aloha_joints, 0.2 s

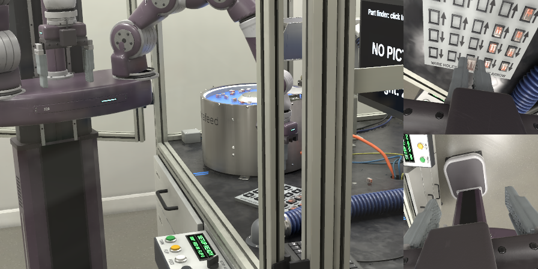R joints -19 1 4 121 0 54 19, 338 -93 402, 0 0 -100, 0 -100 0, 94. L joints 39 45 29 83 0 24 66, 380 449 107, -1 -1 -100, 96 27 -1, 12. Torso joints 779. Base. Camera 1789 -535 673, -85 46 -27, 48 88 -4
[0.684, 0.784, 0.499, 1.451, 0.005, 0.419, 1.154, 0.13, -0.331, 0.019, 0.070, 2.104, 0.000, 0.947, 0.331, 1.00, 0.779, 0.000, 0.000, 0.000]

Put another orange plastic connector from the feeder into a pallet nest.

[0.672, 0.892, 0.515, 1.381, -0.003, 0.352, 1.157, 0.09, -0.331, 0.019, 0.070, 2.105, 0.000, 0.948, 0.330, 1.00, 0.779, 0.000, 0.000, 0.000]
